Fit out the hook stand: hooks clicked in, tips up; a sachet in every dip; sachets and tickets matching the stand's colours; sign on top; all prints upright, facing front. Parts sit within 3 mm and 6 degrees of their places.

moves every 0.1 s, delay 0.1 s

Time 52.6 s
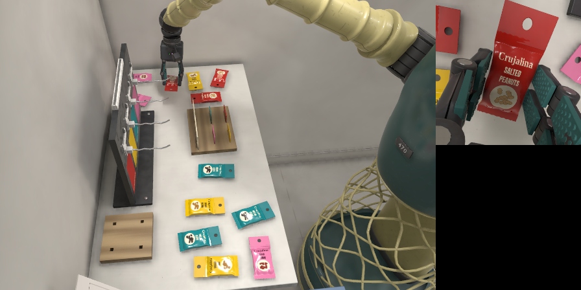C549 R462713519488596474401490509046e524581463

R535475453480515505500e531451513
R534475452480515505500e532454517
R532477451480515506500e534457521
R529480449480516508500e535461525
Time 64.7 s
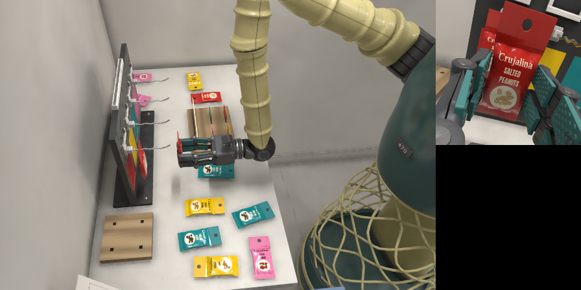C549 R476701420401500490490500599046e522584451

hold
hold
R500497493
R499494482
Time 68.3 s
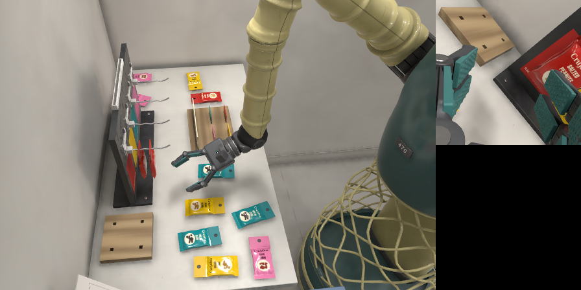C549 R479710402422548460439454564074e541565427

R511507487524482488500
R511507487524482489500
R510506487524481489500
R509506488524479489500
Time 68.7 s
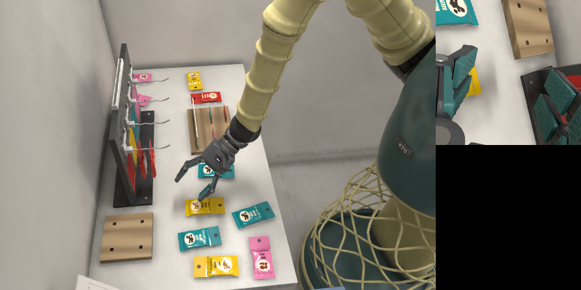C549 R483713397440570462420448531074e552557419

R509506491523478490500
R508506492522477492500
R506506492520476493500
R505506493519475493500
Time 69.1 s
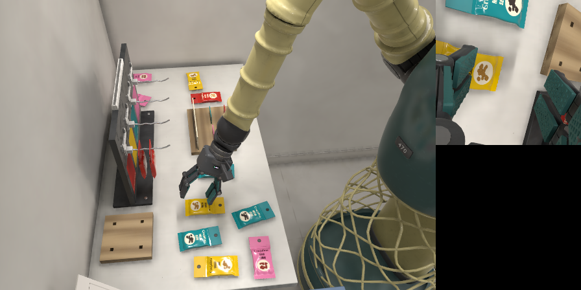C549 R487716392464589473412458478074e553554424

R503505496518474493500
R501504498516473494500
R500504500514472495500e466522566
R499505501512471496500e468527560
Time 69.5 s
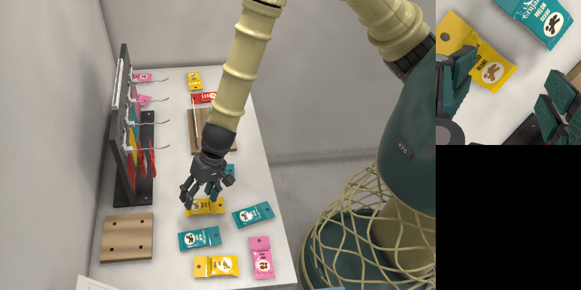C549 R487718392479596483425473440074e540559450

R498504502510470496500e471531556
R497503503508469496500e475532548
R497504504508469496500
R497504504508470496500
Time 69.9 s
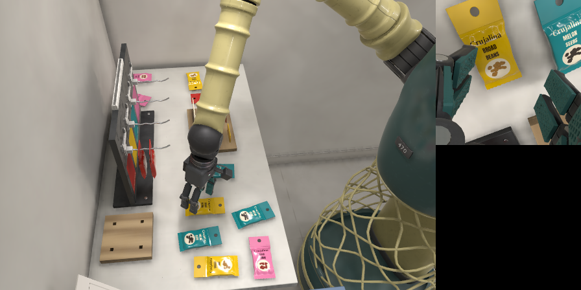C549 R486719393492599491465489407074e529572470

R496503503508470496500
R496503503507472496500
R498503503505477497500
R499502502504485498500
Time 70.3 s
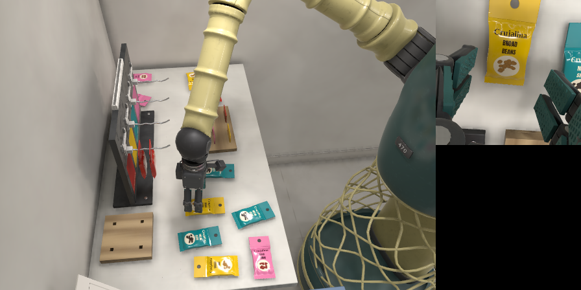C549 R485721395500600499502499400074e524582476

R500500500502493499500
hold
R500500500500500500500
R500500500
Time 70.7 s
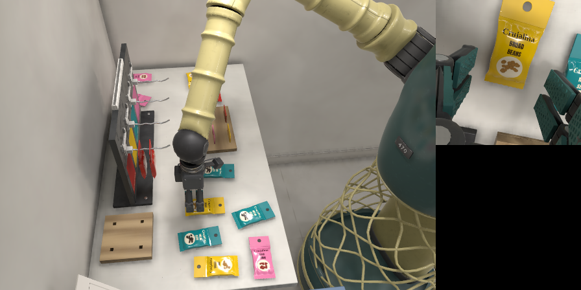C549 R485721395500600500506500400074e523583476

R504501500
R515503500500499500500
R524508500e502497498
R526517500500499500500
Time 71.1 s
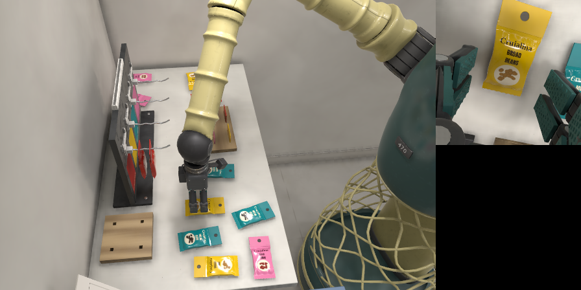C549 R492723395500600500507500400074e524581475

R521524500500499500500
R511524500500499500500
R503518500500499500471
R500508500
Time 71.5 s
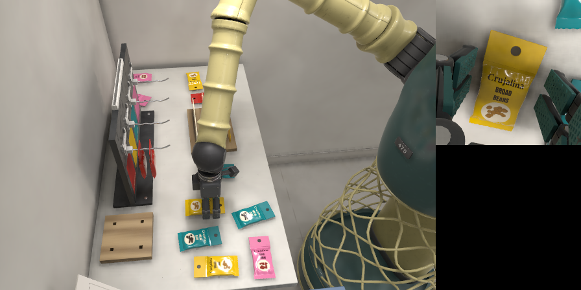C549 R496733395500600500509500400064e522584470

hold
hold
hold
hold
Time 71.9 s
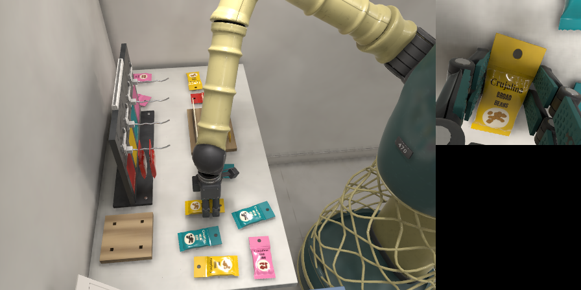C549 R496732395500600500509500400048e522584470

hold
hold
R500500500500500500497
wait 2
R500484500499502500500
R500470501497506501500
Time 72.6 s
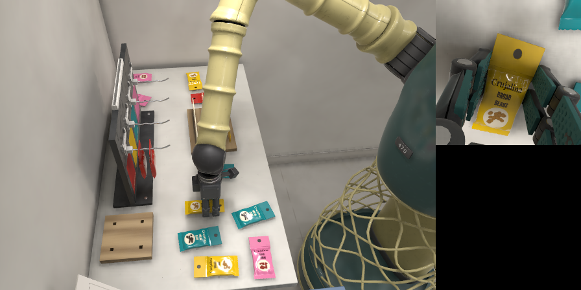C549 R495728395500600499506499400046e523583472

R500470503492515502500
R500479505487523502500e514482528
R498485506484527503500e515481524
R498487506484528503500e518476511
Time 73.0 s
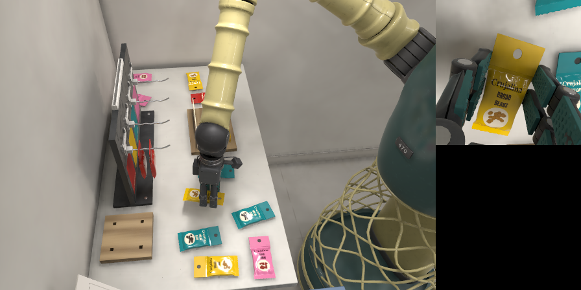C549 R495719397492598480472479406046e529574481

R499487505485527503500e521469493
R499488505485526503500e526461468
R499490504487523502500
R500491504490518501500
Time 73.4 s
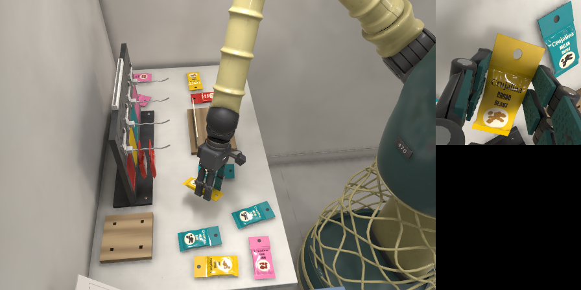C549 R495715399480592467445461426046e540558470

R500492504492516501500e525474441
R499492505491518502500e524480442
R498490505488523503500
R497488506485527503500
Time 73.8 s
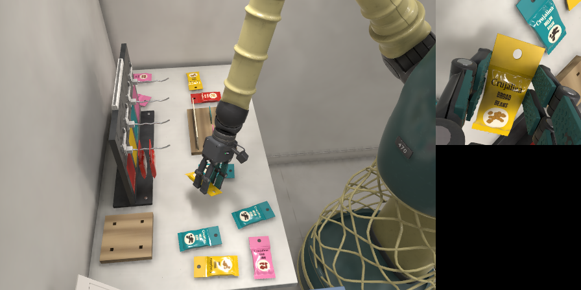C549 R494711402464584460425448458046e550549446

R498487507485528503500
R497487508485528504500
R497488508484527504500
R497489508484527503500
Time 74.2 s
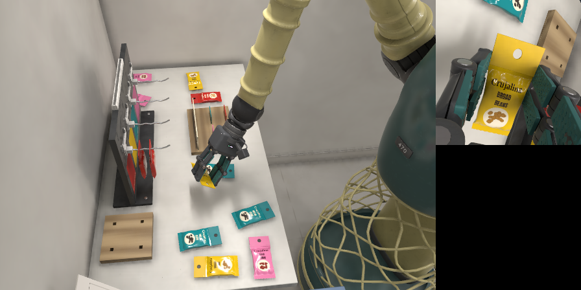C549 R492705405443572460420440505046e556547433

R497489510483527503500
R497489511483527504500
R496489512482526505500e496503502
R495489512481525505500e491504510
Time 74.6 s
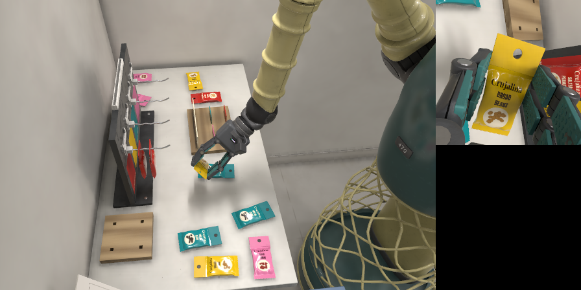C549 R491700411425558469435443551046e557548432

R493490515480525505500
R492490517480524506500
R491490518479522508500
R488491523477519510500
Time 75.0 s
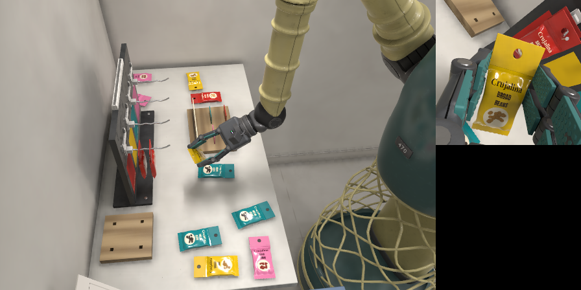C549 R487695419411542482464460584046e551551439

R483494529476515513500
R479495534476512517500
R478497536476508519500
R480498533478505519500
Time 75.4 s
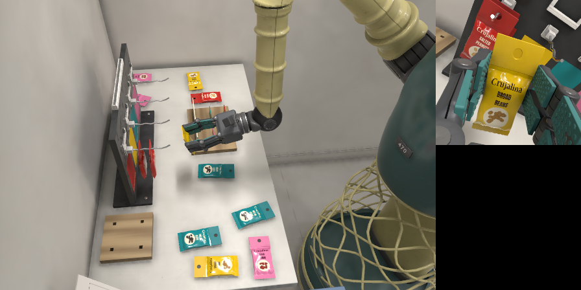C549 R479693432402518488485484598046e535564460

R484499527484504516500
R490499517490502510500
R496499506495501505500
hold
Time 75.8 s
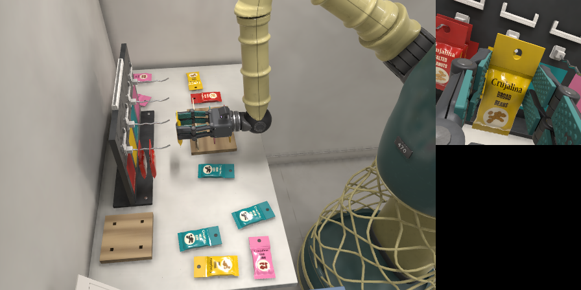C549 R474692440400500490490499600046e528574470

hold
hold
R495501498501499500500
R490502497
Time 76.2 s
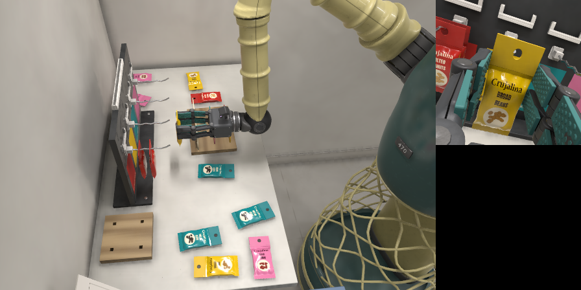C549 R473693440401500490490499599046e527575470

R487502498
R487503499
R487504499
R488505498
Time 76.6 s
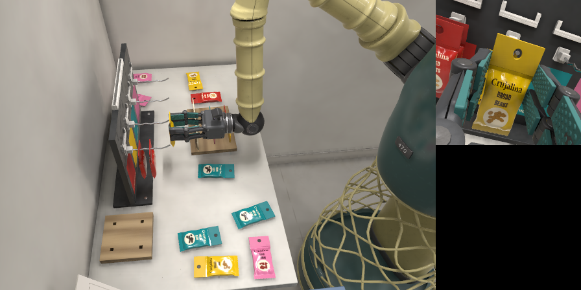C549 R467694439401500490490499599046e526576469

R486505498
R485504498
R484500498
R484498498
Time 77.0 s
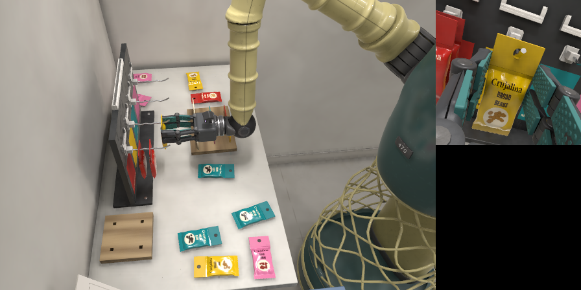C549 R461696438401500490490499599046e525578468

R484499498
R484502498
R483500498
R483497498
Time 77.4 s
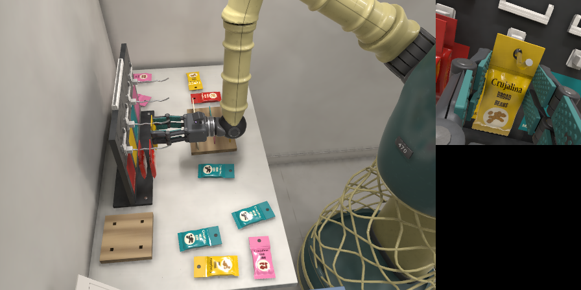C549 R453696438401500490490499599046e525579468

R484498498
R486502498
R491504499
R497503500
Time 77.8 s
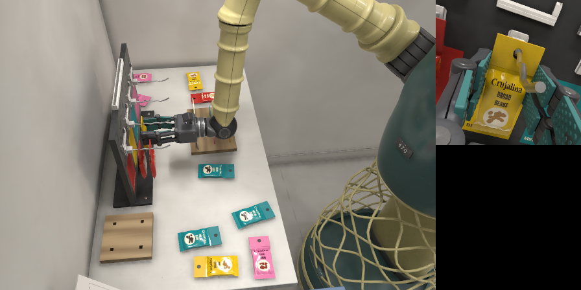C549 R447697437401500490490499599046e524580467

hold
R501500499
hold
hold
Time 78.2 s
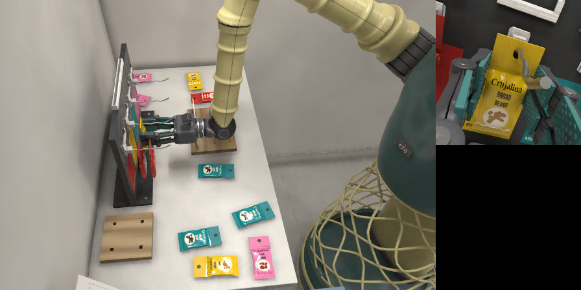C549 R447697437401500490490499599046e524580467

R500500500500500499524
hold
hold
hold
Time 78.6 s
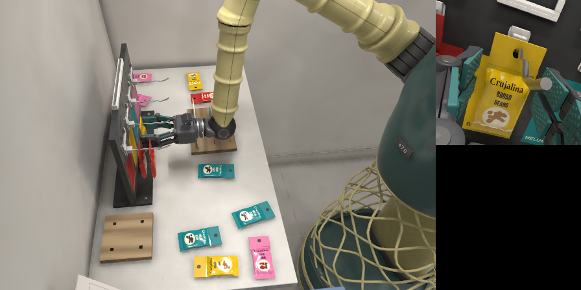C549 R447697437401501490490499599070e524580467

R503499500
R515499501
R529500503
R543500507501500499500e504494507
